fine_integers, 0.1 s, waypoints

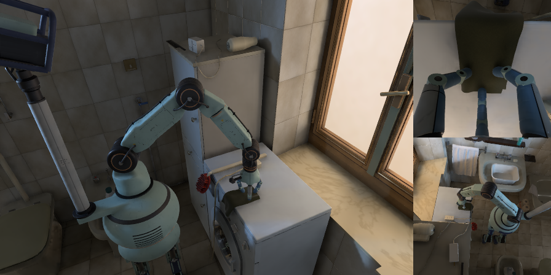R -199 -487 17, 0 0 -100, 87 -49 -1, 45, tips 0 -30 146, 28 15 147, -26 15 147. Camera -956 -22 940, 78 -28 -56, -38 -92 -6
-19881,-48676,1704,-27099,-15812,48,4505,0,-3010,14646,2788,1484,14729,-2592,1491,14670

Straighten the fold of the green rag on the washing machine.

-19786,-55103,1419,-27106,-15774,125,4575,0,-3038,14650,2688,1784,14729,-2614,1583,14656
